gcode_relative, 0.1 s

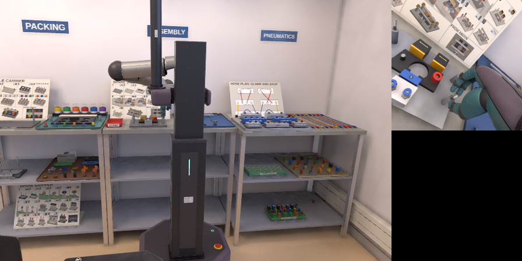R 428 100 73, 2 2 -100, 100 1 2, 17, tips 14 30 125, 24 62 125, 6 63 125, -10 41 58, -22 41 52. Base. Camera -1489 186 472, 96 -15 -25, -15 -99 3

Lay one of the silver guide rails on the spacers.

G91 G1 X18.5 Y-17.5 Z5.9 A-0.1 B0.5 C0.0 S34.3
M100 (little) -0.2 -1.3 0.8
